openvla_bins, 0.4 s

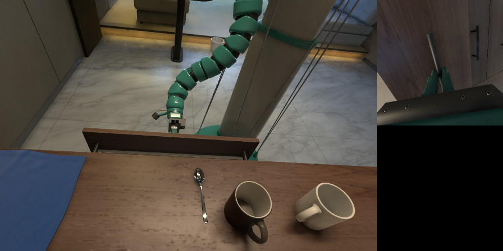R -60 79 756, -1 92 -38, -12 38 92, 12. Camera 704, 12 -67 -73

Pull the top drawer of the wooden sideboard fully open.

126 77 175 128 128 128 0
